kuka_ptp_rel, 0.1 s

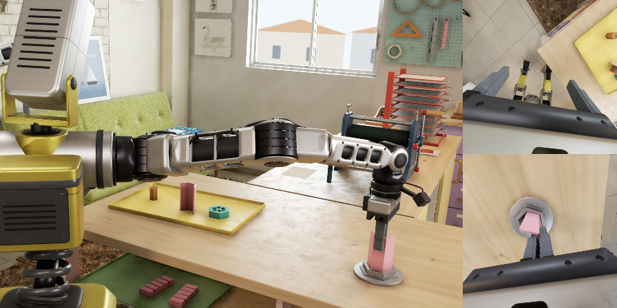R joints 65 130 -94 58 -64 79 -123, -52 -744 89, 0 0 -100, -75 66 0, 3. L joints 117 17 -82 84 -64 108 -107, 402 35 296, 0 0 -100, 0 -100 0, 110. Torso joints 378. Base. Camera -1055 -186 569, 95 -19 -25, -19 -98 4

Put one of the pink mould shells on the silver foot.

R: PTP_REL {A1 0.10, A2 -0.04, A3 -0.15, A4 -0.01, A5 -0.01, A6 -0.10, A7 -0.01}
R: GRIP(3.6)
